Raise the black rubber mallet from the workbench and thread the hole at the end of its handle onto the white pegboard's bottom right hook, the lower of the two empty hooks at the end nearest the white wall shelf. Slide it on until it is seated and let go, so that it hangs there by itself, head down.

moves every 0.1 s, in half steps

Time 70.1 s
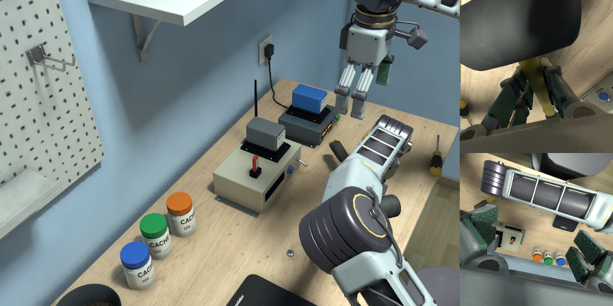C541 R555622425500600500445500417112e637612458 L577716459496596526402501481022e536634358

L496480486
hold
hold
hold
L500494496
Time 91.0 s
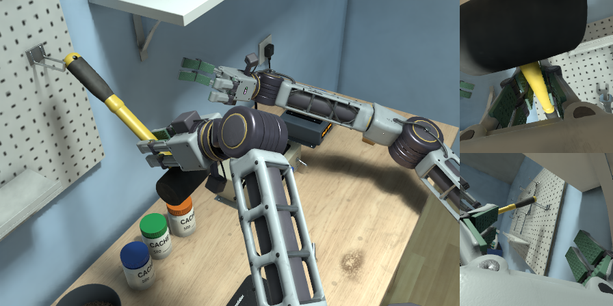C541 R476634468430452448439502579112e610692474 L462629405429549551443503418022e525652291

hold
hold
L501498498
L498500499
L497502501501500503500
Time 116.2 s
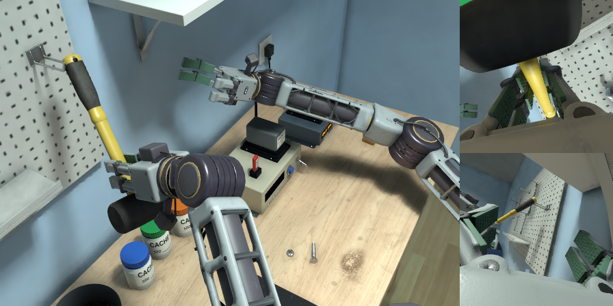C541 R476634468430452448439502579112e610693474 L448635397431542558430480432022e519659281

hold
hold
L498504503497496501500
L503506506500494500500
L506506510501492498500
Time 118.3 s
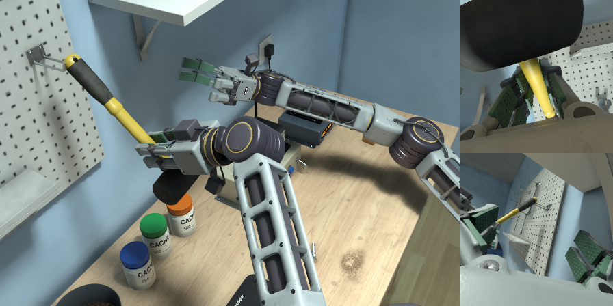C541 R476634467430452448439502579112e610693474 L459637413422540548450507414022e525652294

R502498501 L511500529512494491500
L509500528512496491500
L509498528512496491500
L509498526511496492500
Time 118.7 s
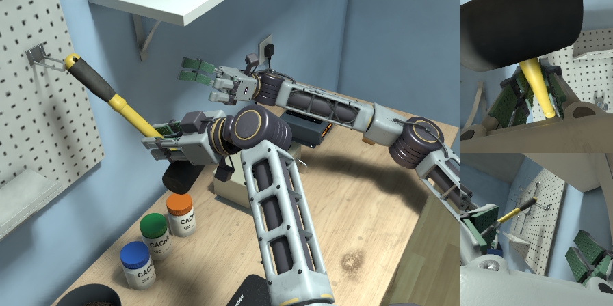C541 R476634468430452448439502579112e610693474 L462636418421540545457516411022e527651300

L506498526511496492500
L507496525509498492500
L507496525511498492500
L506496522511498492500
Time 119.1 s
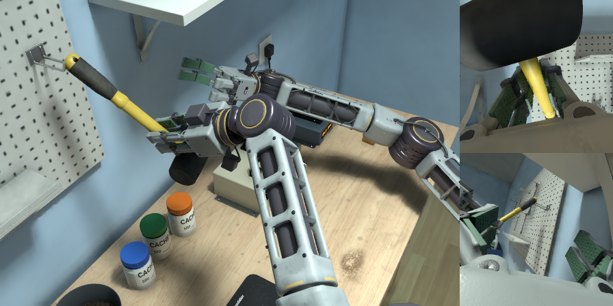C541 R476634468430452448439502579112e610693474 L463636422420541543462522410022e529650305

L506494522511498492500
L505494519510500494500
L505494516510500494500
L504496514
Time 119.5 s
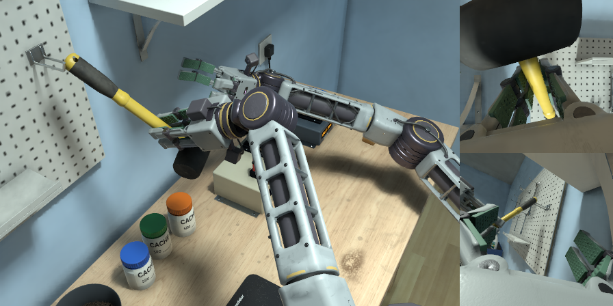C541 R476634468430452448439502579112e610693474 L464635424419542542467526409022e530650309

hold
hold
hold
L499498502503506499500
L497500496502508501500
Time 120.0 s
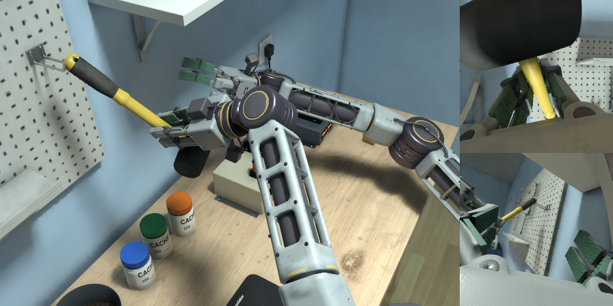C541 R476634468430452448439502579112e610693474 L464635425420542542466527410022e530650310

L494502490499510502500
L492504486495510504500
L490506481494512506500
R500498496 L488506480492512507500
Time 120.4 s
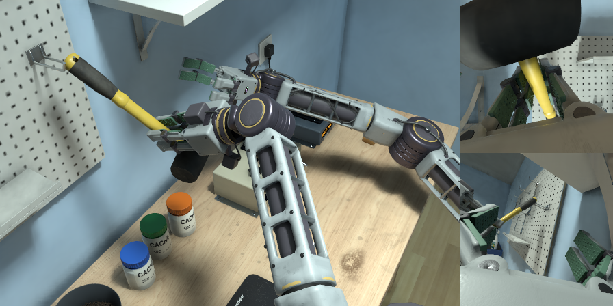C541 R476634468430452448439502579112e610693474 L463636422421541546461524411022e528650305

L487506479492510507500
L486508480492510507500
L483508477489510508500
L482508476488510509500
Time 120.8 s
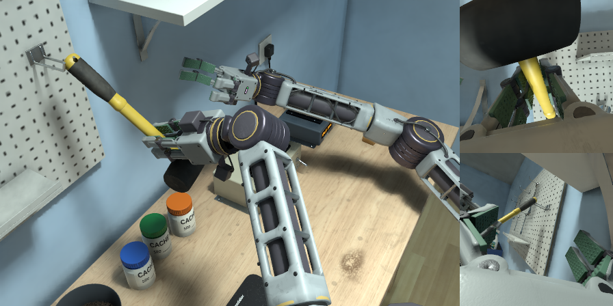C541 R477634468430452448439502579112e610693474 L461636418423541549454518413022e526652299

L479508477488508509500
R500498496 L479506477486508508500
L479506477486508508500e492508482
R499498497 L477506476486508508500e492508482
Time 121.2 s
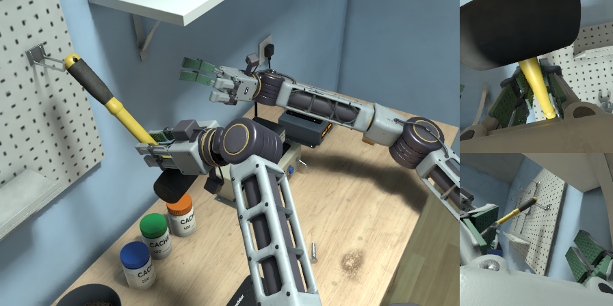C541 R477634468430452448439502579112e610693474 L459637413424540551448509415022e524653294

L477506476486508508500e491510483
L476506477486508508500e492510486
L476504477486508508500
L476504477486508508500
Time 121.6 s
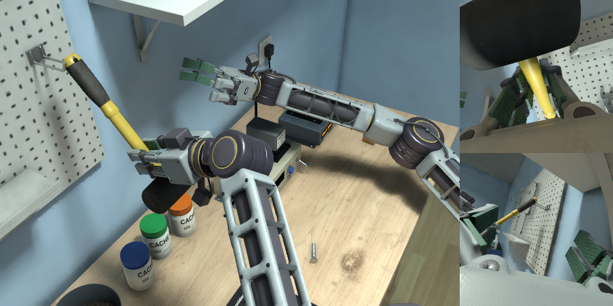C541 R477634468430452448439502579112e610693474 L455638408426540554442501419022e523654289

L475504479486508508500
L477502480486508508500
L477502480486506508500
L477502480486506508500
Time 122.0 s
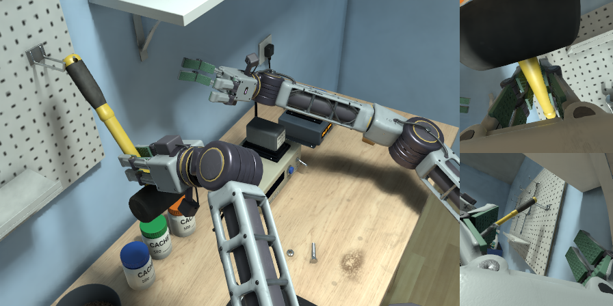C541 R476634468430452448439502579112e610693474 L452637404427541555437492423022e521657285

L476500482487506507500
L478500483487506507500
L477500484489506508500
L477500484489506508500
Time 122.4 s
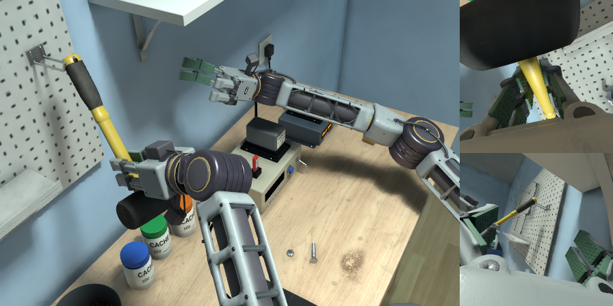C541 R476634468430452448439502579112e610693474 L449637400429541557433485428022e519658283

L479500488490504506500
L479500488490504506500
L480500486490504506500
L480500486490502506500
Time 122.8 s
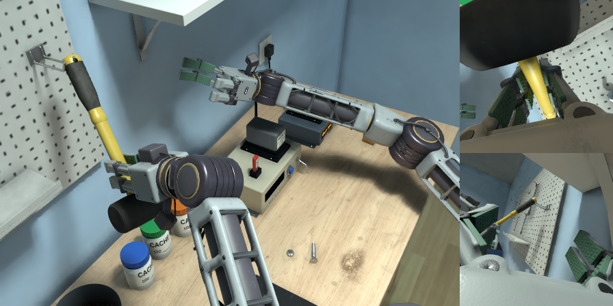C541 R476634468430452448439502579112e610693474 L447637399430541559430482431022e518660281

hold
hold
L489502496494498503500
hold
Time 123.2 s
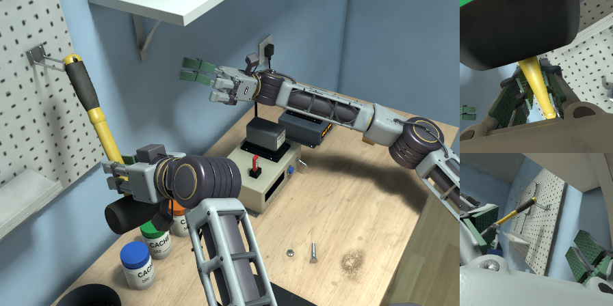C541 R476634468430452448439502579112e610693474 L446636398430542558430479431022e518660281

hold
L495504502497496501500
L498506508500494500500
L502508513504494497500
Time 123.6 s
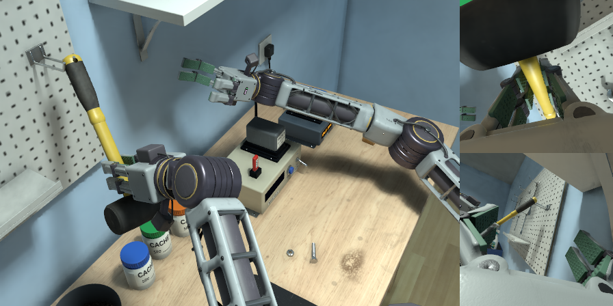C541 R476634467430452448439502579112e610693474 L446636398430542558431479431022e518660281

L507508516505492496500
R502498501 L513510521507490495500
L514510524510490494500
L514510524511492492500
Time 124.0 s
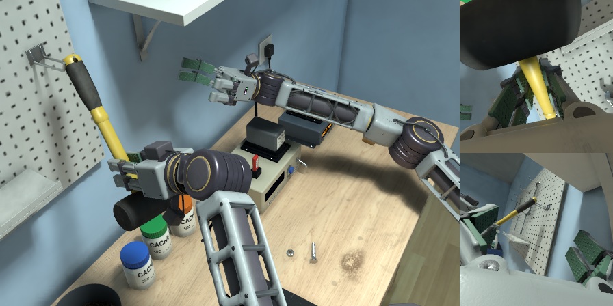C541 R476634467430452448439502580112e610693474 L448637400427541556434483426022e519658283

L512510523511494492500
L514510528512494491500e505494516
R503498502 L516510532515494490500e506494517
L516510532515494490500
